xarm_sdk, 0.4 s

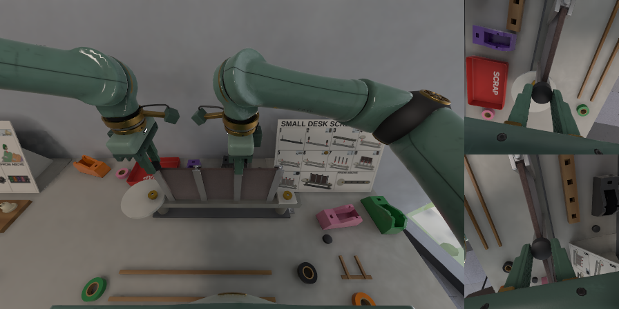R 399 -16 285, 0 0 -100, 100 0 0, 27. L 399 205 286, -1 0 -100, -100 -1 1, 27. Base. Head 0 47. Camera 145 0 595, 68 0 -73, 0 -100 0
right.set_servo_cartesian([398.6, -16.3, 284.5, 179.8, 0.2, 90.2])
right.set_gripper_position(206)
left.set_servo_cartesian([399.2, 204.9, 286.0, 179.6, 0.0, -89.7])
left.set_gripper_position(207)
base.move(0.0, 0.0, 0.0)
head.move(0.0, 47.0)

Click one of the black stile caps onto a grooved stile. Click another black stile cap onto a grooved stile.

right.set_servo_cartesian([398.7, -16.2, 279.1, 179.8, 0.3, 90.2])
right.set_gripper_position(0)
left.set_servo_cartesian([399.4, 205.0, 280.0, 179.6, 0.0, -89.7])
left.set_gripper_position(130)
base.move(0.1, -0.1, 0.0)
